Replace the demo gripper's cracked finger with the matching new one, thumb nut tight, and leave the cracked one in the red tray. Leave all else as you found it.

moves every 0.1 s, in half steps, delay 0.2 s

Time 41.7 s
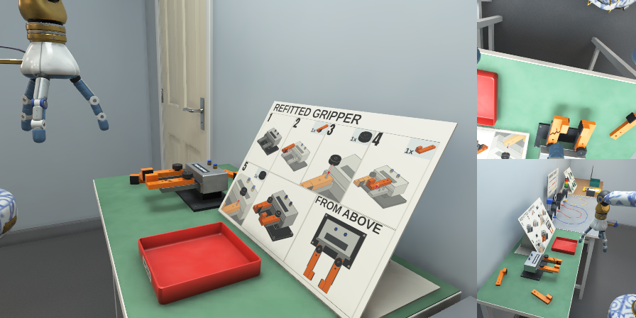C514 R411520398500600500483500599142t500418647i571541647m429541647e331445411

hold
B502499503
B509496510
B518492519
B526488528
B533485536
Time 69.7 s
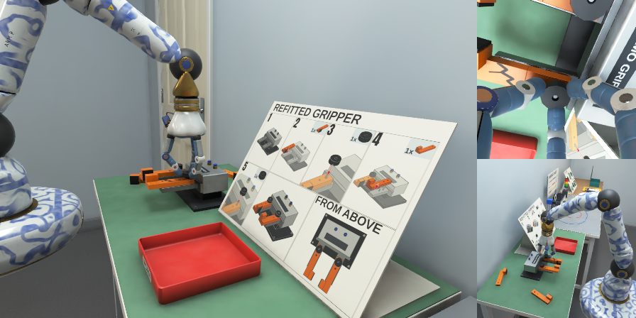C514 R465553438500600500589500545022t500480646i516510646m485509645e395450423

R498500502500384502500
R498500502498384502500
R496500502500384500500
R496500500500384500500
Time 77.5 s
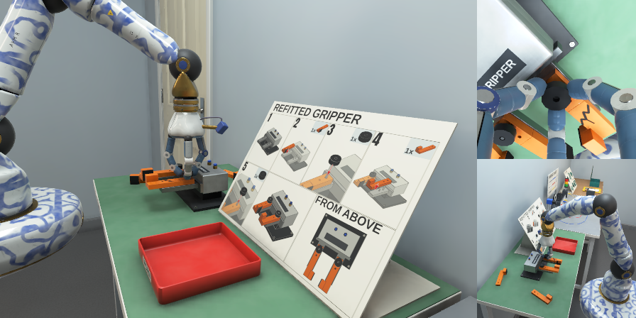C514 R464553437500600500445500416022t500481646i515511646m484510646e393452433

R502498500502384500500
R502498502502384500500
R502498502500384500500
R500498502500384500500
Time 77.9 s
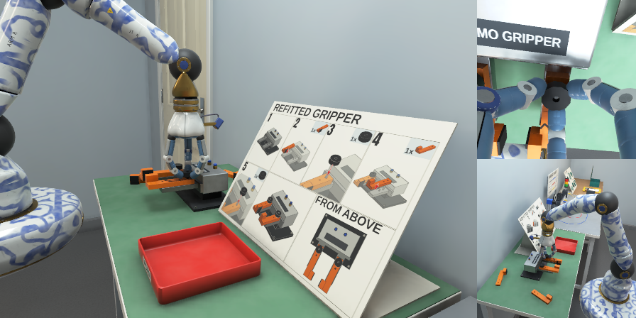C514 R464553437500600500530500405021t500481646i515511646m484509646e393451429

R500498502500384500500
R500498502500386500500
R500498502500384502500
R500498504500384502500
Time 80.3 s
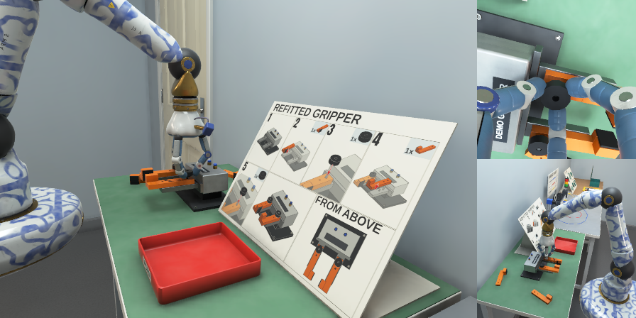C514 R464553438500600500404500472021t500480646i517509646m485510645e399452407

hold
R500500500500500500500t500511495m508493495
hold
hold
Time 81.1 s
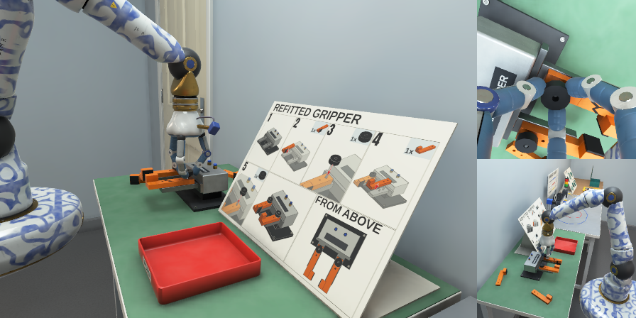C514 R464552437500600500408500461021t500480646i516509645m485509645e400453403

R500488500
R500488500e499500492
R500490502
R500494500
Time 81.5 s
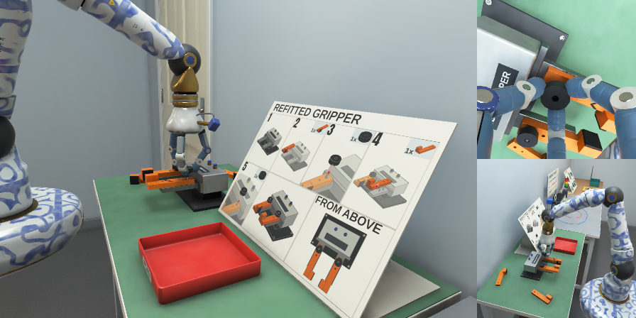C514 R464549437500600500408500461021t500480646i516509645m485509645e399452403

hold
hold
R506500499500512500500
R514502500500530500500
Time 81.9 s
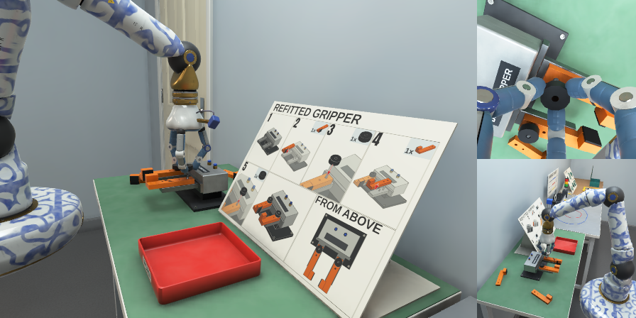C514 R464549437500600500408500461021t500480646i516509645m485509645e399452402

R523502507500550500500
R531500514500568500500
R538500519500584500500
R538502519500590500500
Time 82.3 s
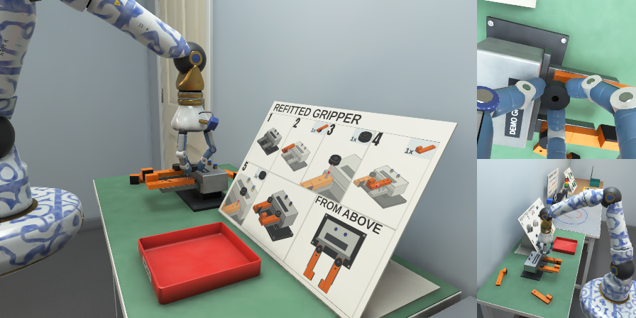C514 R469549439500600500400500496021t500480646i516509645m485509645e402454404

R532504516500578498500
R523506513500556498500
R513508506500530500500
R504508500
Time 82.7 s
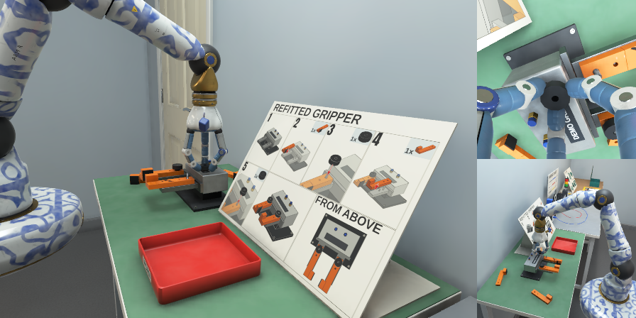C514 R475550443500600500414500551021t500480646i516509645m485509645e408457409

R500504500500500498500
hold
hold
hold
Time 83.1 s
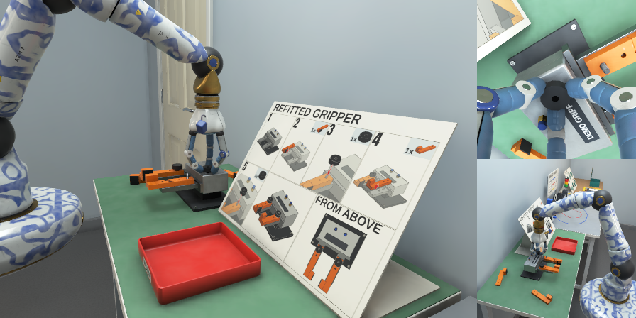C514 R476551443500600501416500554021t500480646i516509645m485509645e409457409

Rt500506498i495496498m504497499
Rt500500501i499500500m501500500
Rt500499500i501500500m499500500
Rt500498499i502500499m499500499
R500502500t500498499i502500499m498501499
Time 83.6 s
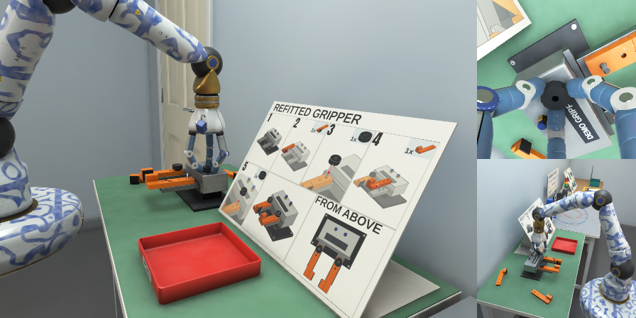C514 R476551443500600501416500554023t500479647i517510646m484510646e408457409

Rt500497500i502501500m498501500
Rt500494501i505503501m495503501
Rt500493500i505503501m495503501
Rt500493500m495503501
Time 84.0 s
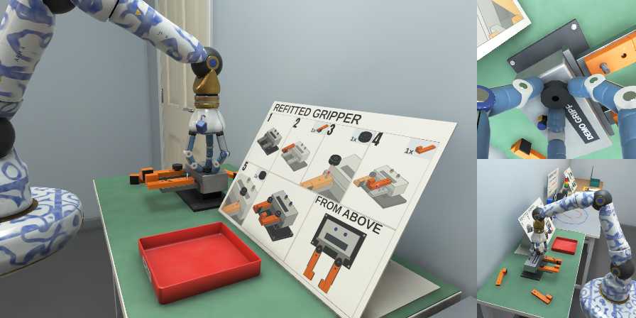C514 R476551443500600500416500554028t500477646i519511645m482510645e409457409

hold
R500494500t500500501
R500484500i501501501m498502501
R488476497500510500500t500502500m499501500
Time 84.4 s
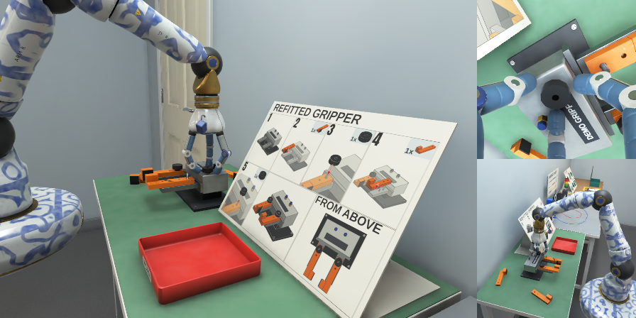C514 R476551443500600501416500554040t500469646i523513646m477513646e408457409

R471476491500528500500
R450484484500544500500
R432494478500558502500
R432504478500556502500
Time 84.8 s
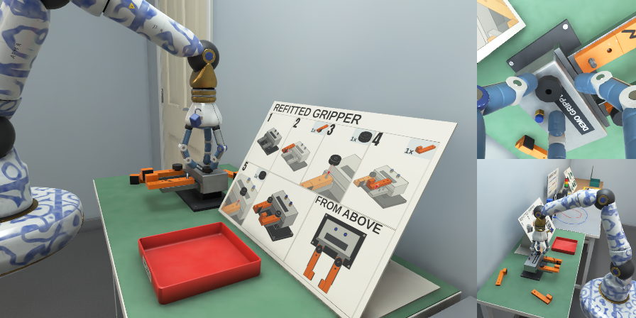C514 R472546441501600500424500565040t500471647i524514647m476514646e401453410

R448512482500542502500
R469516488500526502500
R488514497
R498508500
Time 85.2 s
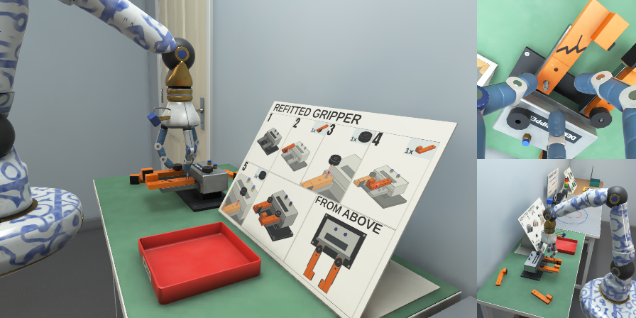C514 R459548437500600500452500588040t500472646i524514647m476514646e391448411

R500504500
hold
hold
R500506500t500497500i503502499m497501500
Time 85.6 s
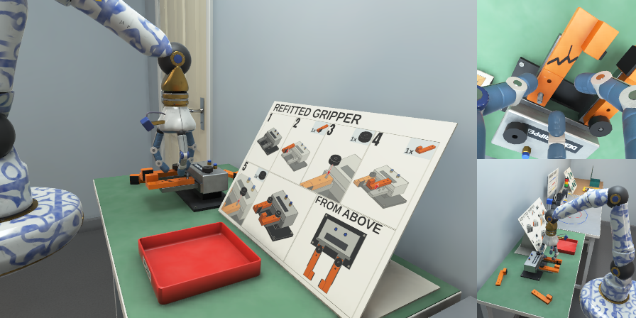C514 R458550437500600500454500589040t500472646i524514647m476514646e392448411

R500516500m496502500
R502524502t500497500i503502500
R502528502
R502522500
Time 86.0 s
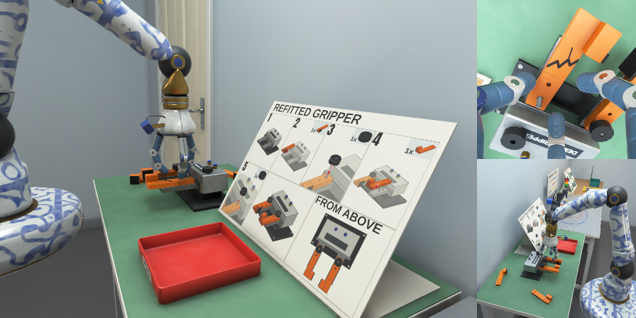C514 R458553437500600500454500589046t500469646i527516646m473516646e393449411

R502514498
hold
hold
hold
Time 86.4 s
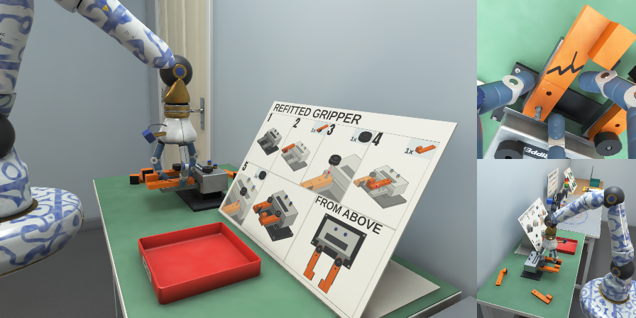C514 R459556437500600500454500589048t500468646i527516647m472516646e396450410

R500500500
Rt500503500i497498500m502499500
Rt500508500i496497500m507496500
Rt500505500i495497500m509495500
Rt500505500i495497500m504498500
Rt500499500i495497500m504498500
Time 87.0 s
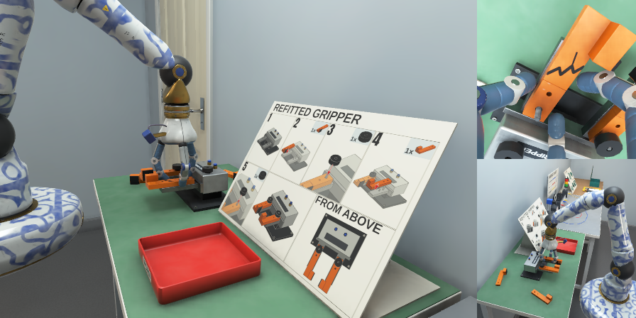C514 R459556437500600500454500589040t500473647i525514647m476514646e395450410

Rt500503499i497498499m502499499
Rt500506498i494497497m506496497
Rt500508498i494497497m507496497
Rt500508497i494496497
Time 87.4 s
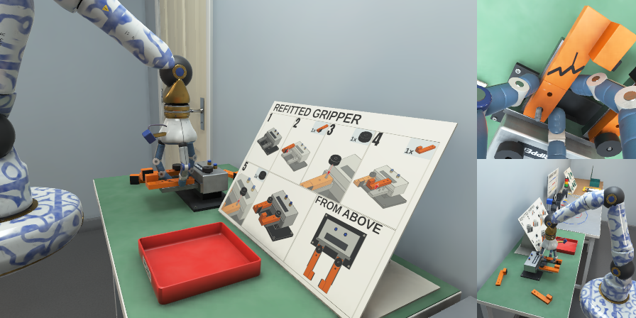C514 R459556437500600500454500589032t500474647i520511646m480512646e395450410

R498492500i496496498m505496498
R498482502i497496499m503496499
R500468502t500507498i498496499
R500460500m502496499
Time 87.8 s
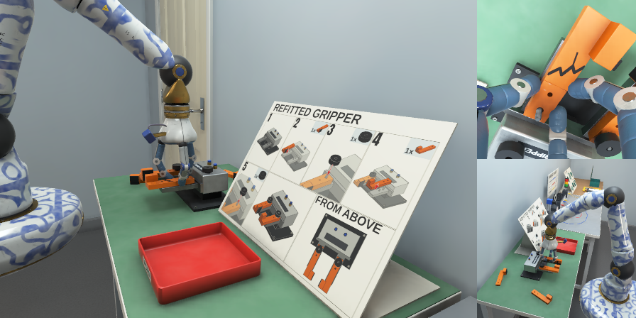C514 R459555437500600500454500589027t500475646i517511645m484511645e394450411

R500462500
R500472500
R500484500
Rt500508497i499495499m501495499
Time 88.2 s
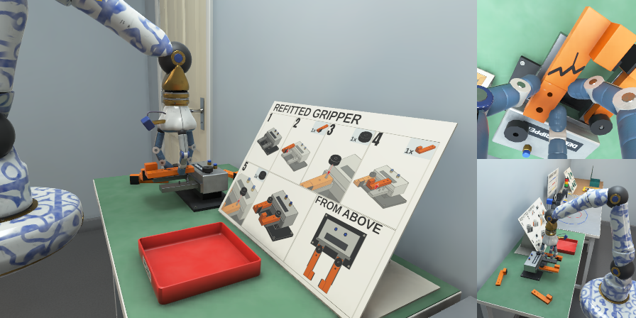C514 R459548437500600500454500589027t500475647i516511645m484511645e391448411

hold
hold
R506500487
R509502471
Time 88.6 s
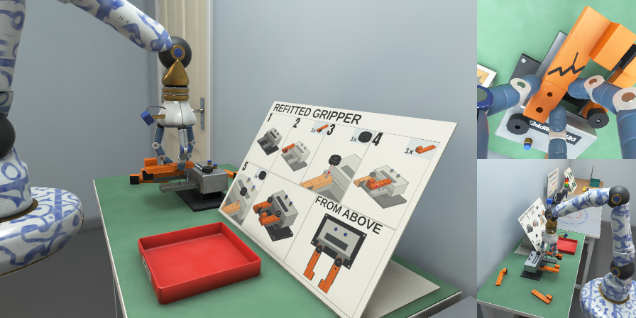C514 R459546437500600500454500589027t500475647i517511645m484511645e390448411

R516502450
R522500430
R528502415500494500500i500495499m500495499
R534508403498488500500
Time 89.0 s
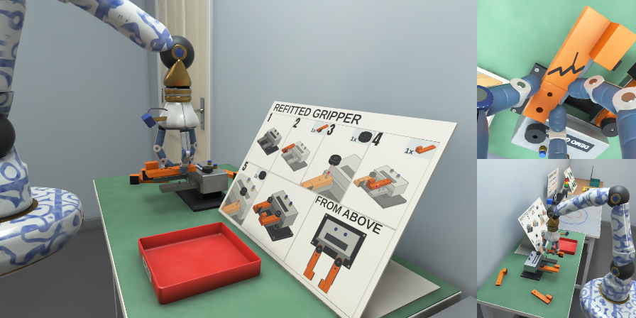C514 R462547427500600501454499589027t500475647i517511645m484511645e391449408

R534516399498476500500
R534520401500466498500
R532524401500462498500
R532528401498462500500e531526445
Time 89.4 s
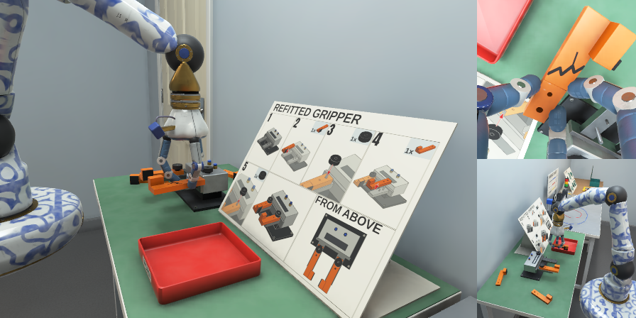C514 R470550405500600501440499580027t500475647i517511645m484511645e397452401

R532530403498462500500
R531530405498462500500
R525530426498468498500
R518530450500476498500
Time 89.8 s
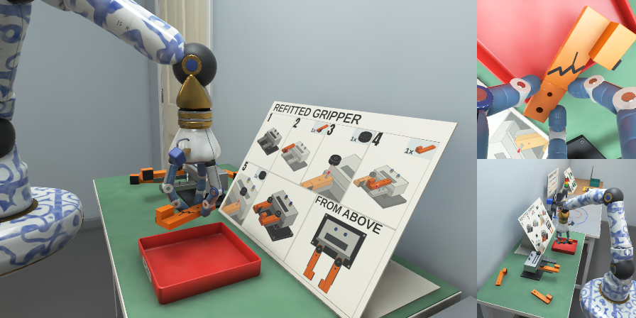C514 R477556384499600500419499559027t500475647i517511645m484511645e405458389

R509522475500486498500
R503516492498492500500i500495499m499495499
hold
hold
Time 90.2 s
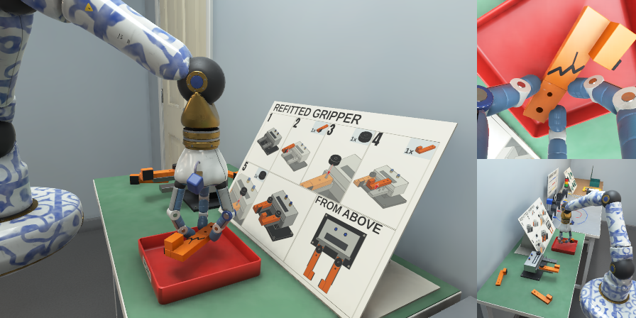C514 R480561377500600501412500548027t500475647i517511645m484511645e408462384

hold
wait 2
R500506500
R500514500
R500522500
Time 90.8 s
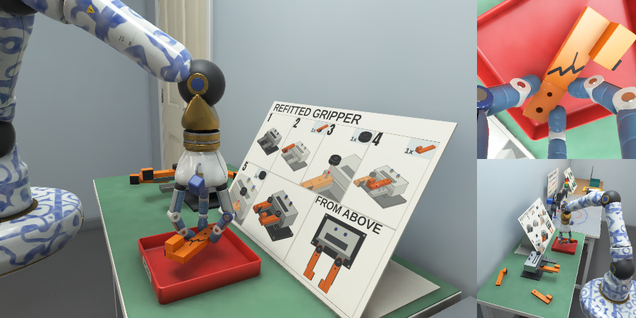C514 R480562377500600500412500548027t500475647i517511645m484510645e408462384

R500528500
R498530500
R500526500
R500516500
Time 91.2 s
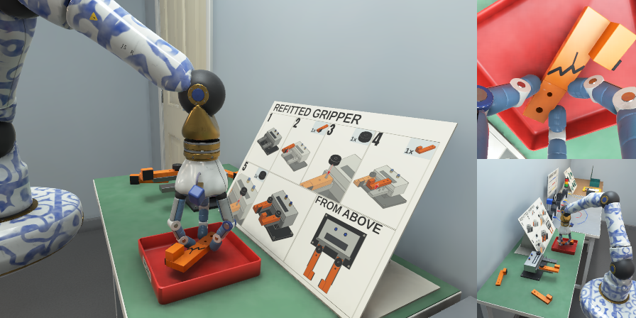C514 R480567377500600500412500548027t500475647i517511645m484510645e410464383

R500508500
hold
hold
hold
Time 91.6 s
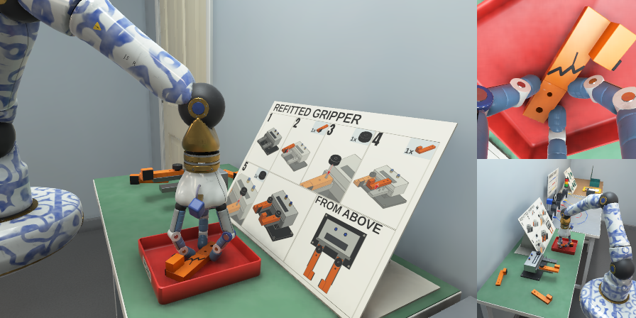C514 R480570377500600500412500548027t500475647i517511645m484510645e411465383

Rt500504499i500498500m500498500
Rt500501500i499500500m501500500
Rt500499500i501500500m499500500
R500500500t500498500i502500500m498500500
Rt500498500i503501500m497501500
Rt500498500i504501500m497501500
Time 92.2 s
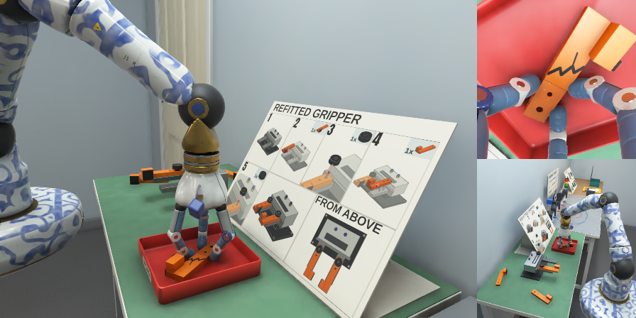C514 R480570377500600500412500548029t500473647i517511646m483511645e411465383

Rt500495499i508504500m492504500
Ri507504501m492504501
Rt500498500i506503501
hold
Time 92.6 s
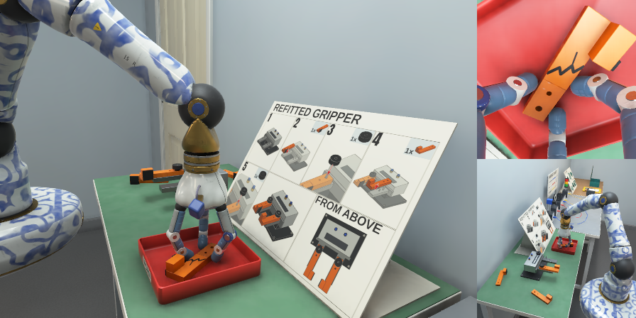C514 R480571377500600500412500548040t500469647i523514646m478514645e411465383

R500492500m498501500
R500476500m498500501
R501456508500498500500
R502434520500496500500
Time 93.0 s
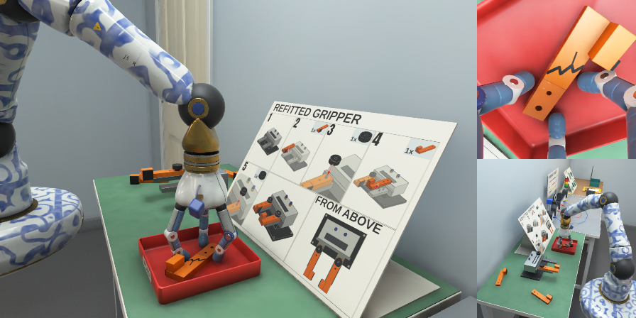C514 R480569377500600500412500548047t500468647i527516646m473516646e410464383

R503432547500488500500
R506444583500476500500
R509456610502468500500
R510464616502466500500
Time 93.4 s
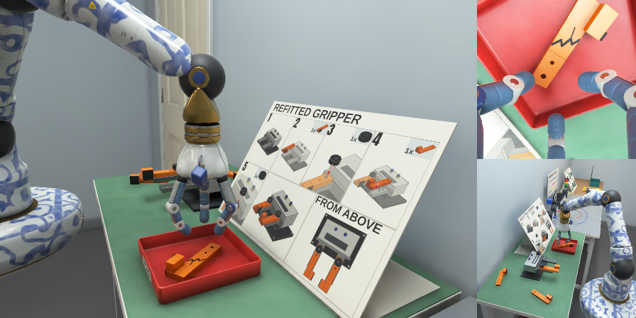C514 R480556385500600500409501542048t500468647i527516646m472516647e406459389

R508466616500464500500
R510466618500464500500
R510468618502466502500
R510474618502466500500
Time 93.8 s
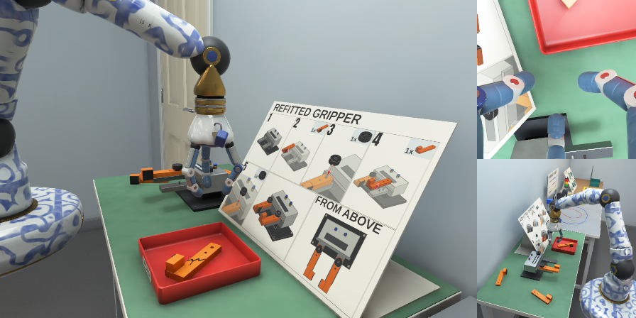C514 R482548410501600500401501516048t500468647i527516646m472516647e407457397

R510484618500466500500
R508492622500466500500
R510498622502464500500
R510500622502464500500
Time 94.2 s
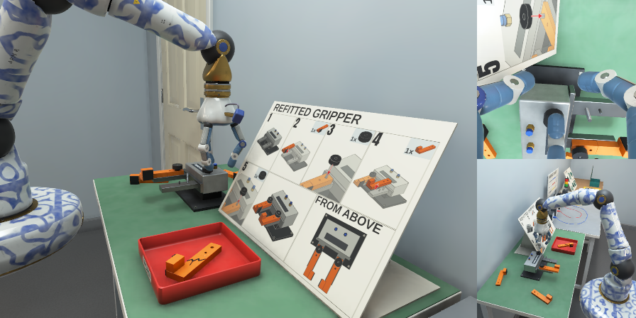C514 R483543436500600499400500490048t500468647i527516646m472516647e413460405

R510502622500466498500
R510504622500466498500
R508512620502466500500
R508528616502466500500
